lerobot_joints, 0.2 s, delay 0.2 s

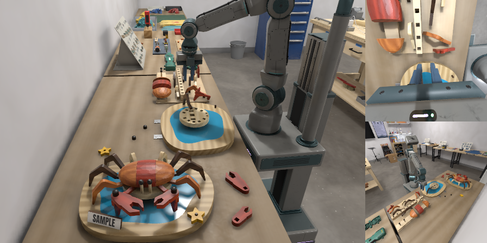R joints 53 -3 35 116 -3 66 74, 404 -119 137, 0 -8 -100, -100 -1 0, 20. Torso joints 392. Base. Camera 594 1050 593, -12 -86 -50, -99 14 0
{"j1.pos": 52.7, "j2.pos": -2.7, "j3.pos": 35.3, "j4.pos": 115.5, "j5.pos": -3.4, "j6.pos": 65.5, "j7.pos": 73.6, "grip.pos": 19, "t1.pos": 392.2, "forward.pos": 0.0, "left.pos": 0.0, "turn_left.pos": 0.0}

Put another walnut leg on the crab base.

{"j1.pos": 56.6, "j2.pos": 0.4, "j3.pos": 29.4, "j4.pos": 114.0, "j5.pos": -9.7, "j6.pos": 63.0, "j7.pos": 72.4, "grip.pos": 18, "t1.pos": 392.2, "forward.pos": 0.0, "left.pos": 0.0, "turn_left.pos": 0.0}
